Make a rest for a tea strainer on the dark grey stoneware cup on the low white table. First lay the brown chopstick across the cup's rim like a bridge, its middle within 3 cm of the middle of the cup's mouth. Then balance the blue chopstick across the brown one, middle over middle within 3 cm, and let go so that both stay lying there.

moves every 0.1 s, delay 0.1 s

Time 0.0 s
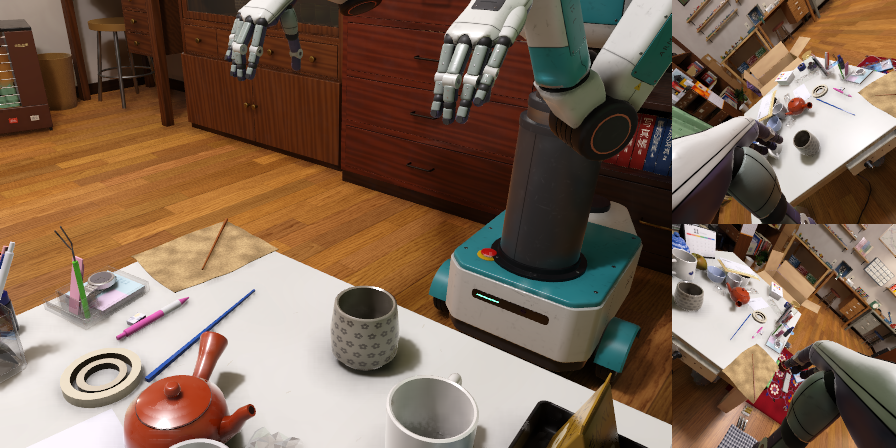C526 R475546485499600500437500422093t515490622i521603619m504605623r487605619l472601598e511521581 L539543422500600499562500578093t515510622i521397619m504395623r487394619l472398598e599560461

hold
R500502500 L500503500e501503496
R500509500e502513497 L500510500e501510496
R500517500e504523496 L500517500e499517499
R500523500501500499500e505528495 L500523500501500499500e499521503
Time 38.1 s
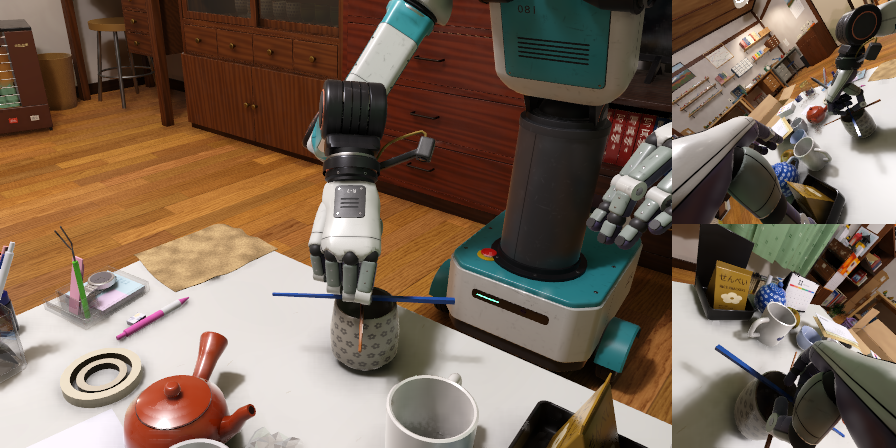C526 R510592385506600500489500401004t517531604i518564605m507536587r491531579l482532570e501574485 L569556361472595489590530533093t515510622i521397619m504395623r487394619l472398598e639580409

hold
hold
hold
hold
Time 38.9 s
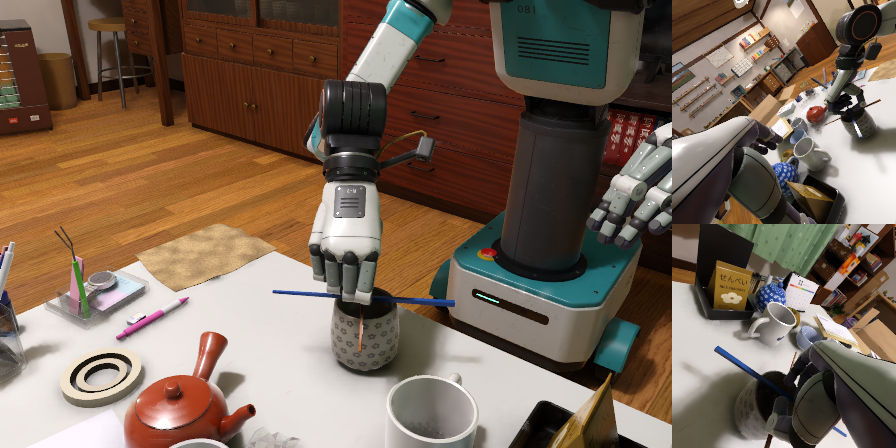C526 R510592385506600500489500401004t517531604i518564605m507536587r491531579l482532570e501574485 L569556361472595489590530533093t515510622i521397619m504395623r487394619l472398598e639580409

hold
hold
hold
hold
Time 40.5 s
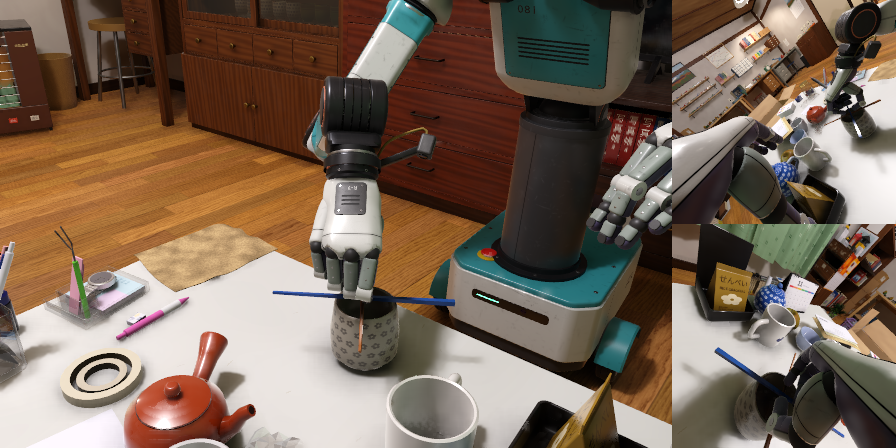C526 R510591386506600500489501401004t517531604i518564605m507536587r491531579l482532570e501574485 L569556361472595489590530533093t515510622i521397619m504395623r487394619l472398598e639580409

R500489500e495495497
R500487500
R500485500
R500484501
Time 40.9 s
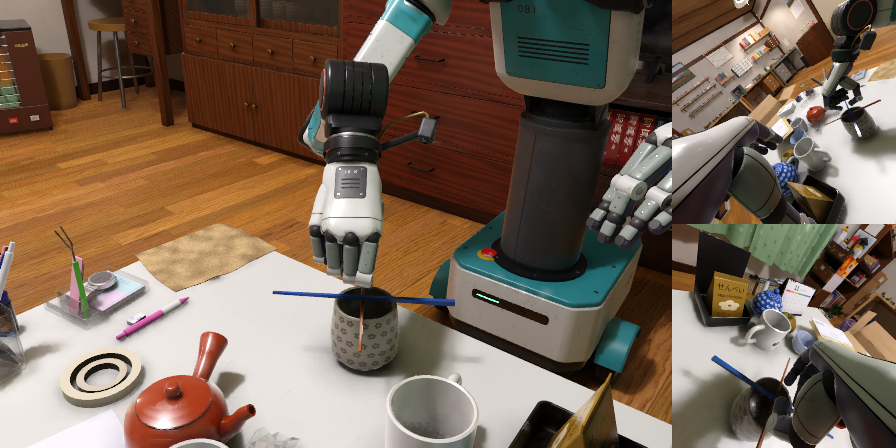C526 R510586385506600500489500401004t517531604i518564605m507536587r491531579l482532570e499572483 L569556361472595489590530533093t515510622i521397619m504395623r487394619l472398598e639580409

R500490501
R500496500
hold
hold
R498498505499501500500t500498500i500502500
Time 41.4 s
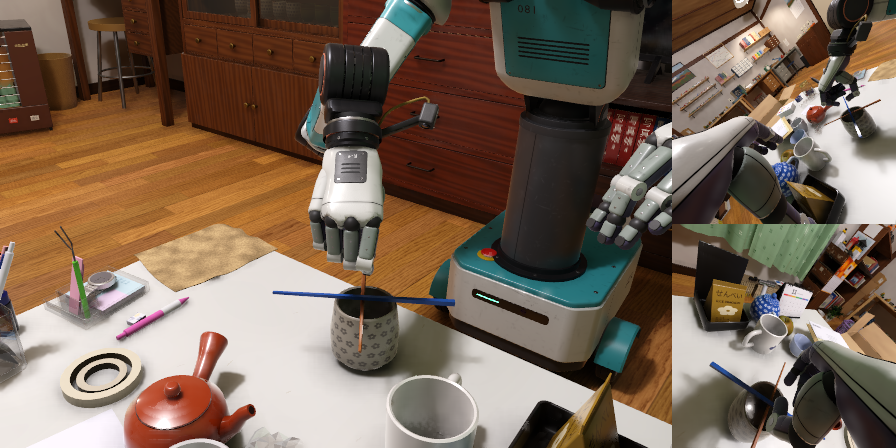C526 R510582385506600500489500401004t517531604i518564605m507536587r491531579l482532570e498571482 L569556361472596489590530533093t515510622i521397619m504395623r487394619l472398598e639580409

R495497511499502500500t500495501i499505501
R492496515499502501500t500492501i499508500
R491495518499503501500t499490502i498510500
R491492521499504501500t499490502i499511500
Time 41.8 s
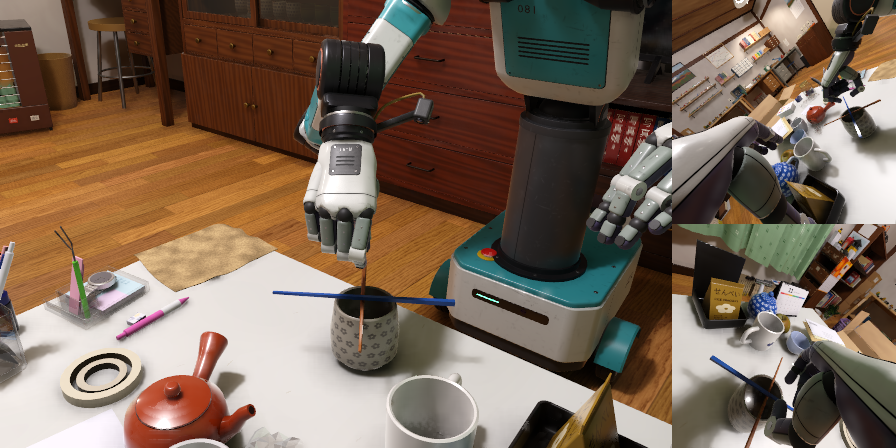C526 R508581389505600498487499401011t518527605i517569605m507536587r491531579l482532570e497572486 L569556361472595489590530533093t515510622i521397619m504395623r487394619l472398598e639580409

R490492523499504502500t498489504i498511505
R488492525499504502500t498489508i498511510
R488491527499505501500t499489512i499511514
R488491528498505501500t499489512i500510511
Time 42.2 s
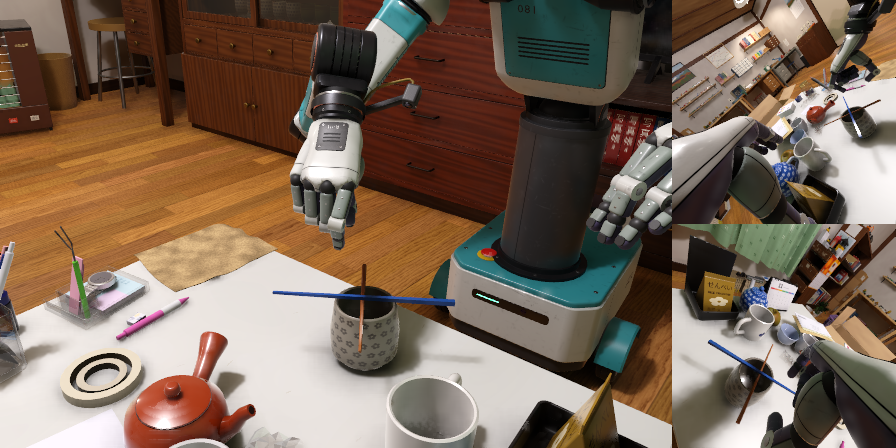C526 R503578399503600496480497402031t516513610i515583610m506536587r491531579l482532570e494572495 L568556361472595489590530533093t515510622i521397619m504395623r487394619l472398598e639580409

R488492529499505502500t500489507i501509505
R488491529499505502500t501490503i501509500
R488490527499505502500t501489501i500509498
R488491526499505502500t501490501i500508498
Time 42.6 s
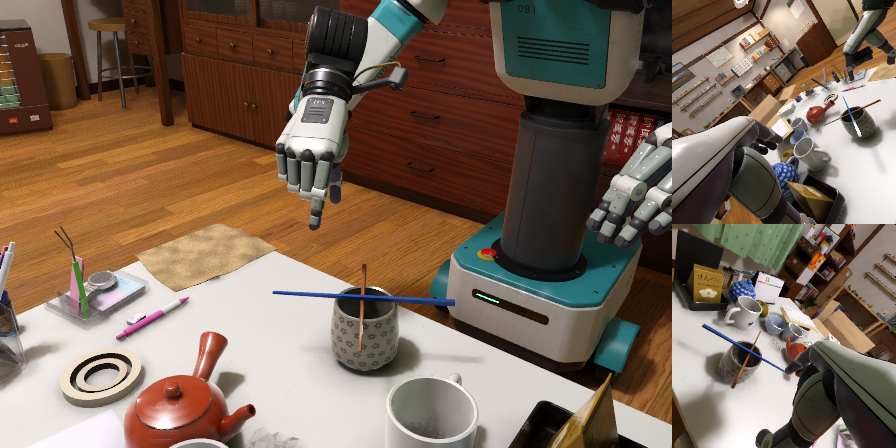C526 R498574412500600493473493404051t515500621i515596621m506536587r491531579l482532570e492572507 L569556361472595489590530533093t515510622i521397619m504395623r487394619l472398598e639580409

R488492525499504501500t499494500
R489493522499503501500t499497500
R491493518499503501500
R493495514499503501500
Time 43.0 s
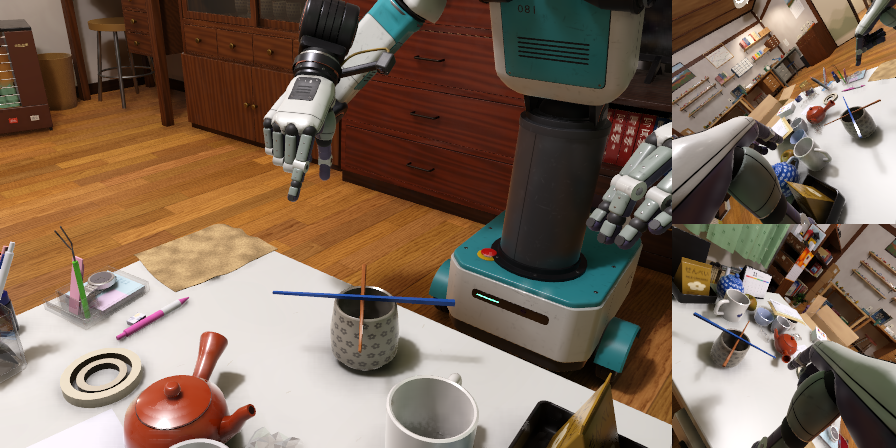C526 R492570423497600491467491406064t515490622i515603619m506536587r491531579l482532570e490570518 L568556361472595489590530533093t515510622i521397619m504395623r487394619l472398598e639580409

R495496511500502501500
R497498506
R499499502
hold
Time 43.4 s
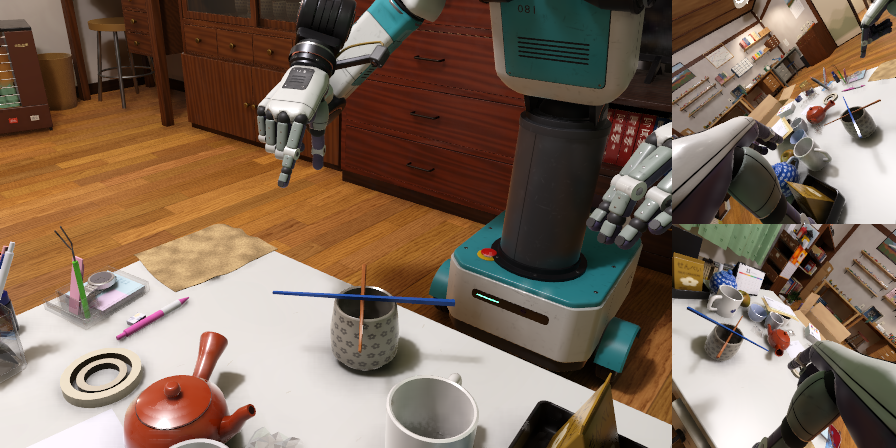C526 R490569427496599490464490407065t515490622i515603619m506536587r491531579l482532570e490569523 L569556361472595489590530533093t515510622i521397619m504395623r487394619l472398598e639580409

hold
hold
hold
hold
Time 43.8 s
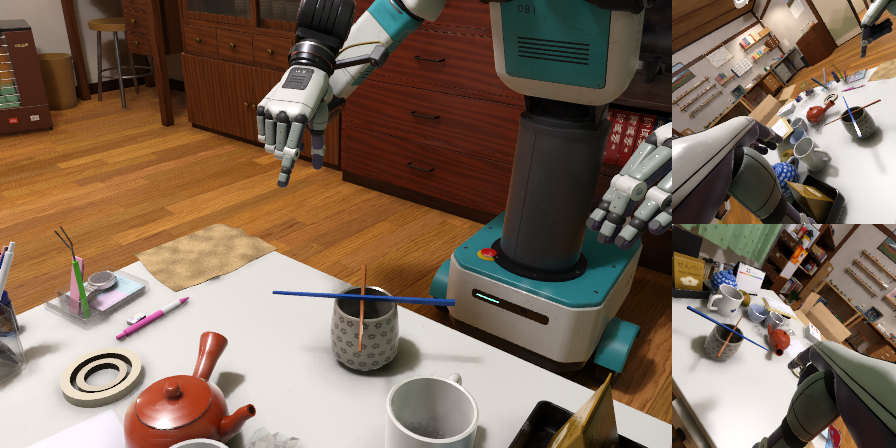C526 R490569427496599491464490407065t515490622i515603619m506536587r491531579l482532570e490569523 L569556361472595489590530533093t515510622i521397619m504395623r487394619l472398598e639580409

hold
hold
hold
hold
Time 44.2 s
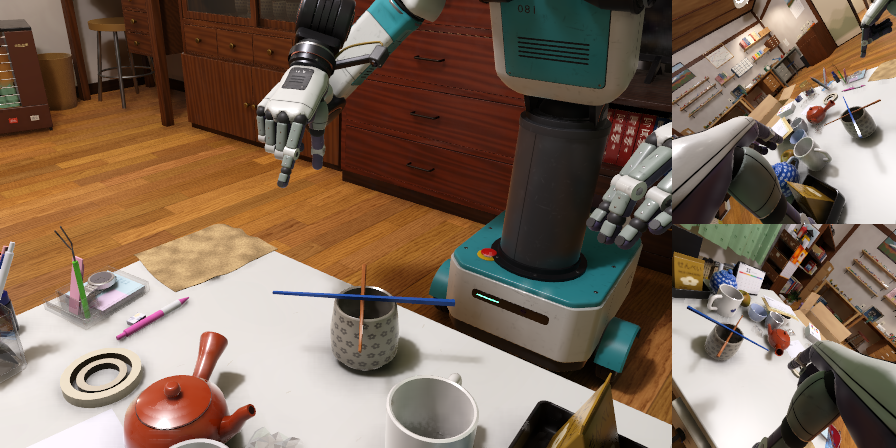C526 R490569427496599491464490407065t515490622i515603619m506536587r491531579l482532570e490569523 L569556361472595489590530533093t515510622i521397619m504395623r487394619l472398598e639580409

done
